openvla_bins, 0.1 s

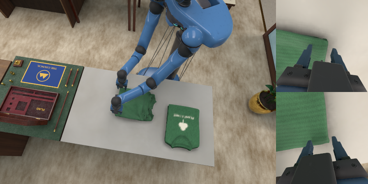R -144 -37 1450, -9 44 89, -99 -17 -1, 56. L -176 168 1363, -9 44 89, -99 -17 -1, 56. Base. Camera 1396, 4 -38 -92

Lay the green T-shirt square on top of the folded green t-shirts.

127 128 130 130 129 128 152 127 129 129 130 129 128 152 128 128 128
